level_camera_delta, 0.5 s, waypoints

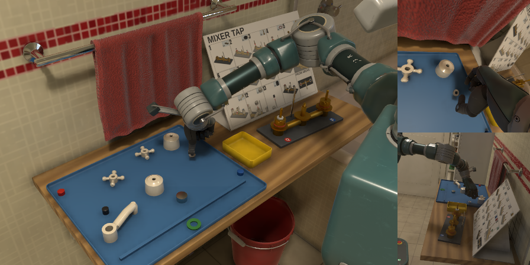R -9 662 877, 0 100 0, 13 0 99, 16, tips 17 25 106, 17 69 107, 6 43 74, -10 40 66, -22 39 59. Base. Camera 698, 0 57 82, 100 -1 0

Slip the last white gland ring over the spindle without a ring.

R499535499500500500501t500500500i500500500m500500500r500500499l500500500
